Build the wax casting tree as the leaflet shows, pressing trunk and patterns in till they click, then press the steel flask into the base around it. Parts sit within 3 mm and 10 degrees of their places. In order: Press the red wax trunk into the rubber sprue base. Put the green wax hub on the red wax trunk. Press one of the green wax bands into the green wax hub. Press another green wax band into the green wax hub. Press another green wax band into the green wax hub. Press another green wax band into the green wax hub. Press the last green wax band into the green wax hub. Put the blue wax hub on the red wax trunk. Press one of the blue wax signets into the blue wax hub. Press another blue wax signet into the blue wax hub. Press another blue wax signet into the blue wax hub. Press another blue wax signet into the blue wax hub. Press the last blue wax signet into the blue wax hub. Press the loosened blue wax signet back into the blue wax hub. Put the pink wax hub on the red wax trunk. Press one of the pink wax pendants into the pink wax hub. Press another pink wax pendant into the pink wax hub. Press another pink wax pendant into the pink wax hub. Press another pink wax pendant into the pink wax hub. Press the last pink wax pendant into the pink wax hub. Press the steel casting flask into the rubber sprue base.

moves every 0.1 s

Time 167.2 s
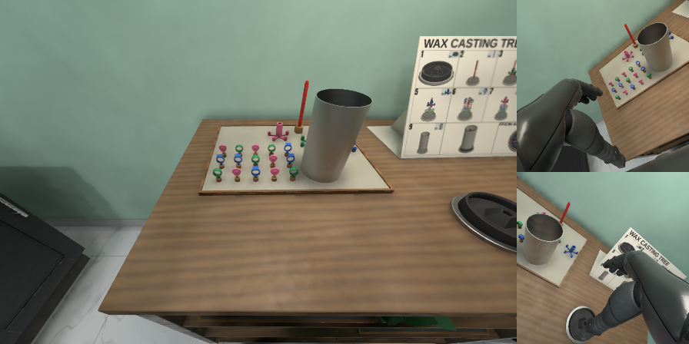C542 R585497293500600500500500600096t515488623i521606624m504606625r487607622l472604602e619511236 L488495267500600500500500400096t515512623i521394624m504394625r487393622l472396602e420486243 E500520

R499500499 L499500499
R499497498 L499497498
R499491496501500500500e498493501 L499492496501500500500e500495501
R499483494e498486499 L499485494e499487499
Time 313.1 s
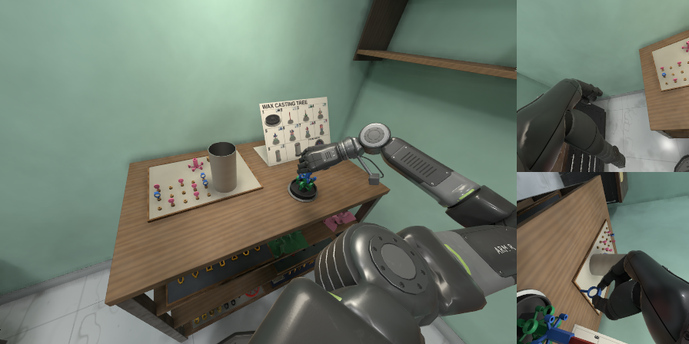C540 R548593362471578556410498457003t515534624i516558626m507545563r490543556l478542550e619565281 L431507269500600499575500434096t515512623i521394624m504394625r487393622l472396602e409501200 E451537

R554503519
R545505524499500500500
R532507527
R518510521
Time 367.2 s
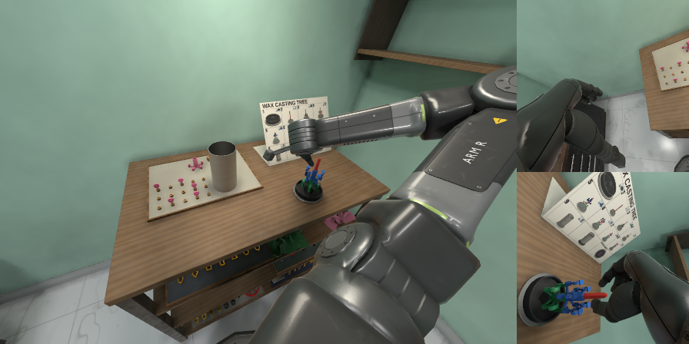C540 R552587369553583516495484599011t515528624i515566626m506543574r490540566l479539560e597519309 L431507269500600499575499434096t515512623i521394624m504394625r487393622l472396602e409500199 E451537

Re513540513
Re509538513
Re507536512
Re504534511
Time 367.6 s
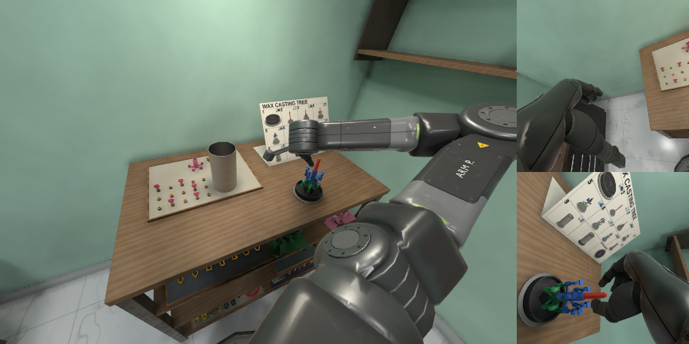C540 R552587369553583516495484599011t515528624i515566626m506543574r490540566l479539560e602533311 L431507269500600499575500434096t515512623i521394624m504394625r487393622l472396602e409500199 E451537

Re503531510
Re501529510
Re500527510
Re499525509
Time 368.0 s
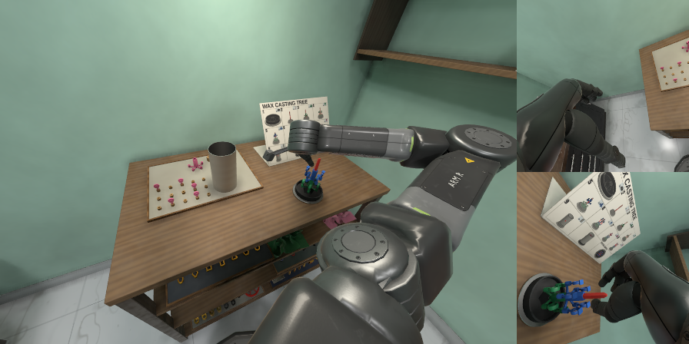C540 R552587369553583516495484599011t515528624i515566626m506543574r490540566l479539560e604543313 L431507269500600499575500434096t515512623i521394624m504394625r487393622l472396602e409500199 E451537

Re497523509
hold
hold
hold
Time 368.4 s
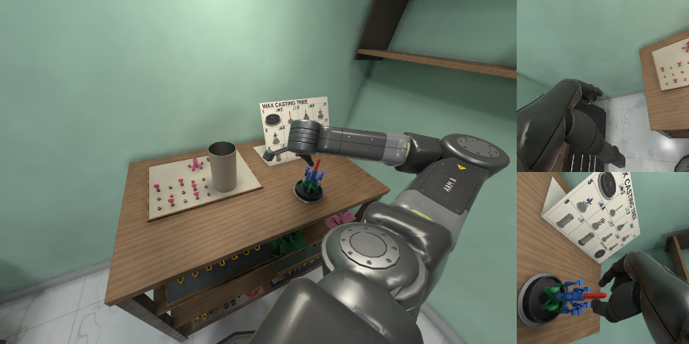C540 R552587369553583516495484599011t515528624i515566626m506543574r490540566l479539560e605548314 L431507269500600499575500434096t515512623i521394624m504394625r487393622l472396602e409500199 E451537

R502494498500503503500t500501500i499499500
R504488497499505506500
R508485492498509510500t500501500i500499500
R513487488498511514500e507504490
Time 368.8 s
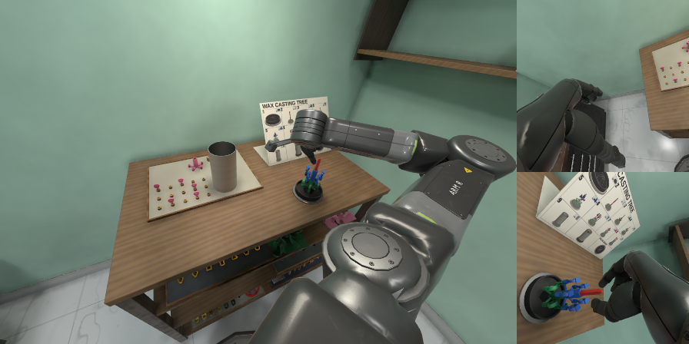C540 R554583368547588510505486599010t515529624i515565626m506543574r490540566l479539560e606548312 L431507269500600499575500434096t515512623i521394624m504394625r487393622l472396602e409500199 E451537

R517491484498513516500
R520496483499513516500
R521502484499513516500
R521506487500514516500
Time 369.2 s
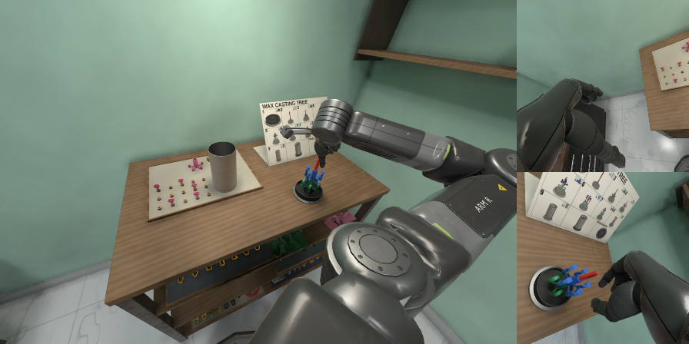C540 R560583362527596503525490596010t515529624i515565626m506543574r490540566l479539560e612549302 L431507269500600499575500434096t515512623i521394624m504394625r487393622l472396602e409500199 E451537

R519511492501514517500
R517515498502513517500
R512517505502513516500
R507517510503513515500
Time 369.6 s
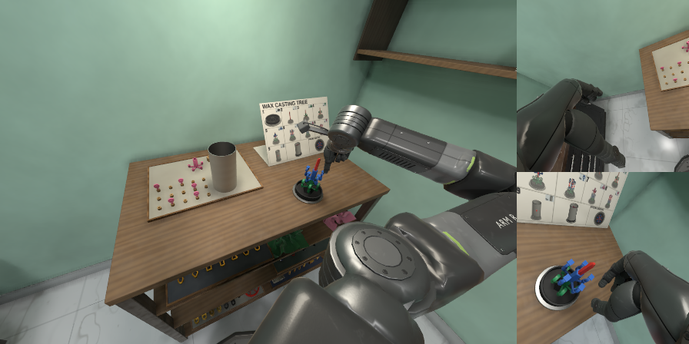C540 R565589362505600502543496590010t515529624i515565626m506543574r490540566l479539560e616550291 L431507269500600499575500434096t515512623i521394624m504394625r487393622l472396602e409500200 E451537

R502516513504513515500
R500515513505512514500
R500514508504508510500e498509505
R500514503502504505500
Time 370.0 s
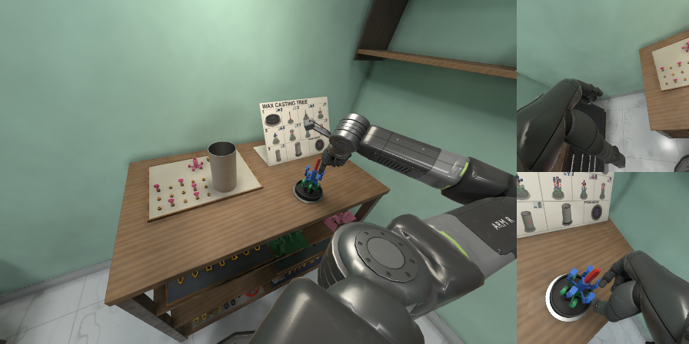C540 R565594367490599506555500583010t515529624i515565626m506543574r490540566l479539560e617553290 L431507269500600499575499434096t515512623i521394624m504394625r487393622l472396602e409500199 E451537

R500509500501502502500
hold
hold
hold
R500505498
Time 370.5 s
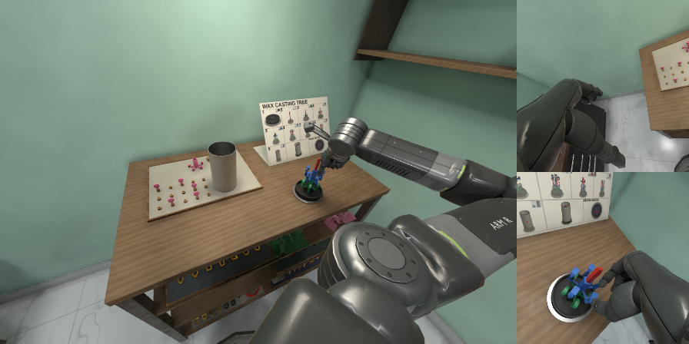C540 R565597367489599507557500582010t515529624i515565626m506543574r490540566l479539560e617554290 L431507269500600499575500434096t515512623i521394624m504394625r487393622l472396602e409500199 E451537

R499510497501500500500
R499513497
R499511497
R500507498
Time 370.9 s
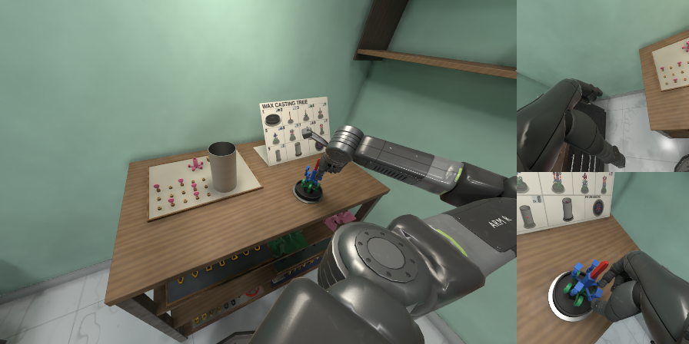C540 R564601367489599508557500582010t515529624i515565626m506543574r490540566l479539560e617554290 L431507269500600499575500434096t515512623i521394624m504394625r487393622l472396602e409500199 E451537

hold
hold
Rt500503500i500496500
Rt500505500i500494500
Rt500505500i500494500
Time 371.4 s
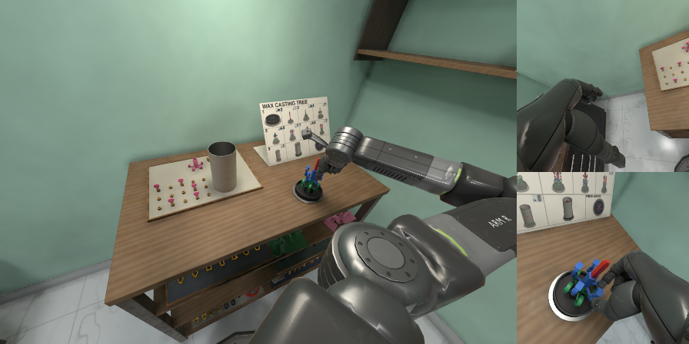C540 R564602367489599508557500582006t515531625i515562626m506543574r490540566l479539560e617554290 L431507269500600499575500434096t515512623i521394624m504394625r487393622l472396602e409500199 E451537

Rt500505500i501494500
Rt500501499i500497499
Rt500505498i501493497m500500499r500500499l500500499
Rt501510497i502489496m500500497r500500497l500500497
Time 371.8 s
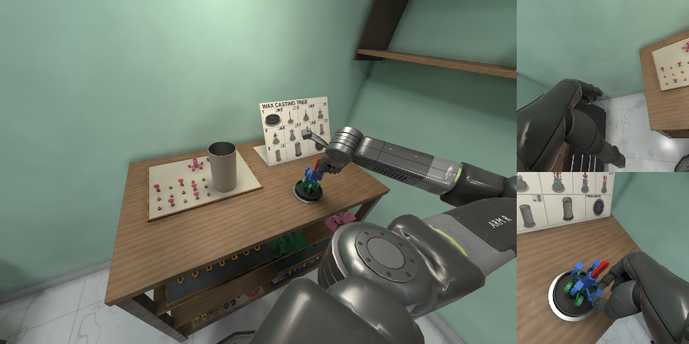C540 R564602367489599508557500582003t515533625i516559626m506543574r490540566l479539560e617554290 L431507269500600499575500434096t515512623i521394624m504394625r487393622l472396602e409500199 E451537

Rt501513496i502489496l501500497
R501499499m500500497r500500497
R501493499m500500497r500500497l501501497
R500487499m500500497
